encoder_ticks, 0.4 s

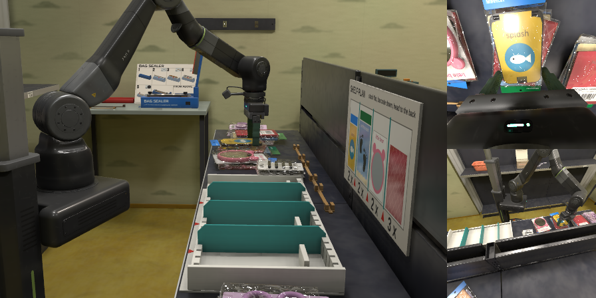R joints 30 49 69 0 62 30, 535 -348 36, -1 0 -100, 87 50 0, 85. Torso joints 479. Base. Camera -909 -870 342, 90 39 -22, 40 -92 0
2388,2605,2837,2047,2753,2393,85,479,0,0,2048

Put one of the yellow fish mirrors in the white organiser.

2388,2596,2830,2048,2769,2392,79,479,0,0,2048
